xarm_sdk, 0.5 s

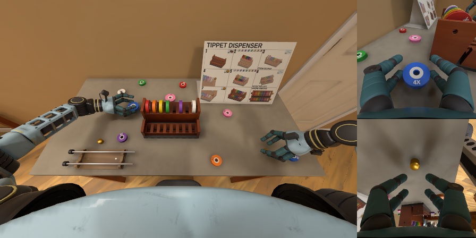R 285 -372 56, 15 39 -91, -94 35 0, 35, tips 19 -26 131, 19 25 131, -19 26 131, -19 -26 131. L 518 245 49, 32 -89 -32, -94 -34 0, 54, tips 19 35 131, 19 -35 131, -19 -36 131, -19 36 131. Base. Head 0 58. Camera 121 0 541, 53 0 -85, 0 -100 0
right.set_servo_cartesian([285.0, -372.0, 56.3, 180.0, 24.8, -110.3])
right.set_gripper_position(264)
right.move_thumb(18.6, -25.5, 130.7)
right.move_index(18.6, 25.4, 131.2)
right.move_middle(-18.6, 25.6, 131.2)
right.move_ring(-18.6, -25.7, 131.0)
left.set_servo_cartesian([517.7, 244.5, 48.8, 179.7, -71.3, -69.8])
left.set_gripper_position(407)
left.move_thumb(18.6, 34.8, 131.0)
left.move_index(18.6, -34.9, 130.7)
left.move_middle(-18.6, -36.3, 131.1)
left.move_ring(-18.6, 36.4, 131.1)
base.move(0.0, 0.0, 0.0)
head.move(0.1, 58.1)

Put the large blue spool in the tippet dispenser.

right.set_servo_cartesian([284.9, -372.1, 56.3, 180.0, 24.9, -110.3])
right.set_gripper_position(269)
right.move_thumb(18.5, -25.6, 130.7)
right.move_index(18.6, 25.7, 131.3)
right.move_middle(-18.6, 25.4, 131.1)
right.move_ring(-18.6, -25.4, 131.5)
left.set_servo_cartesian([516.9, 244.9, 101.7, 187.6, -64.2, -78.6])
left.set_gripper_position(411)
left.move_thumb(18.6, 35.1, 131.0)
left.move_index(18.6, -35.3, 130.8)
left.move_middle(-18.6, -30.3, 131.1)
left.move_ring(-18.6, 30.4, 131.1)
base.move(-0.1, -0.1, 0.0)
